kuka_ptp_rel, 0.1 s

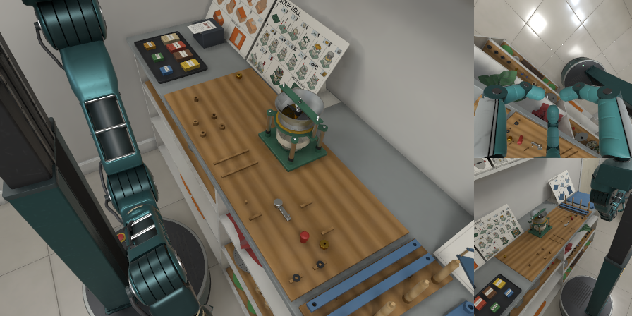R joints 86 37 84 9 -85 164, 127 -532 170, -5 3 -100, -37 93 5, 26, tips 0 -23 135, 18 10 135, -18 10 134. Torso joints 716. Base. Camera 147 -682 864, 24 61 -76, 93 -36 0

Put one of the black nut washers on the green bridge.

PTP_REL {A1 -2.82, A2 -1.21, A3 0.09, A4 0.21, A5 1.26, A6 0.08}
GRIP(28.4)
